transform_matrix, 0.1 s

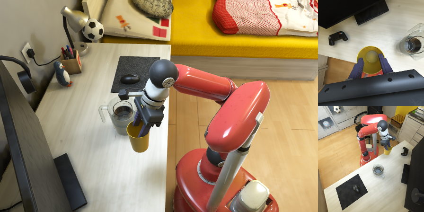R 197 344 251, 13 35 -93, 94 -35 0, 44. Camera -177 589 877, 49 -43 -76, -67 -74 -1
matrix: 0.326 0.937 0.128 0.197 0.869 -0.351 0.350 0.344 0.373 -0.003 -0.928 0.251; gripper: 0.044

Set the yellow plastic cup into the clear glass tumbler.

matrix: 0.437 0.882 0.175 0.249 0.818 -0.470 0.332 0.328 0.375 -0.001 -0.927 0.260; gripper: 0.053
